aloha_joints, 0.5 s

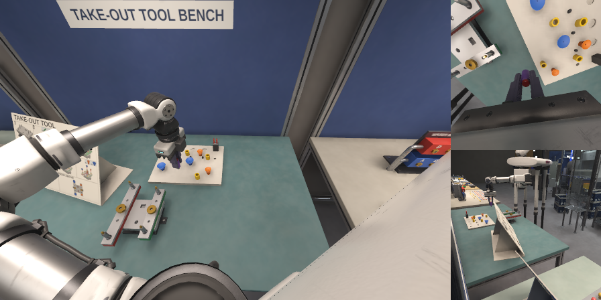R joints -47 106 88 113 75 86 69, 680 -86 171, 0 0 -100, 71 -70 0, 17. Torso joints 683. Base. Camera 242 -40 628, 62 -35 -70, -49 -87 0
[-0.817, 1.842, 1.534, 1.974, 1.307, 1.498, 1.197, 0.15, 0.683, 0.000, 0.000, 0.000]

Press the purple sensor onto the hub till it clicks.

[-1.179, 1.830, 1.479, 2.164, 1.303, 1.504, 1.261, 0.00, 0.683, 0.000, 0.000, 0.000]
